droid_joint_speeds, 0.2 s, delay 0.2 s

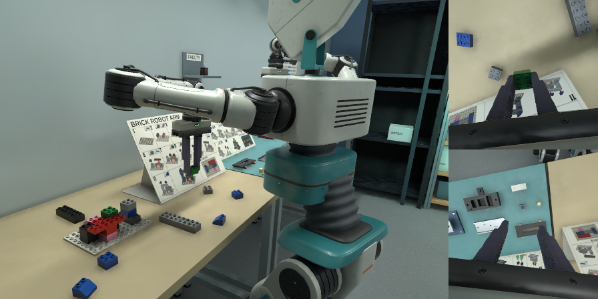R joints 125 50 -98 98 -65 105 -131, 430 -260 293, 0 0 -100, 0 100 0, 57. L joints 106 59 -102 128 98 -86 72, 353 221 115, 1 -1 -100, -6 100 -1, 30. Torso joints 301. Base. Camera -449 770 438, 73 -63 -25, -64 -76 4

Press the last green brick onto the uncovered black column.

[0.00, 0.00, 0.00, 0.00, 0.00, 0.00, 0.00, 0.56, -0.02, 0.98, 0.08, -0.08, -0.12, -0.24, -0.80, 1.00, 0.000, 0.000, 0.000, 0.00]
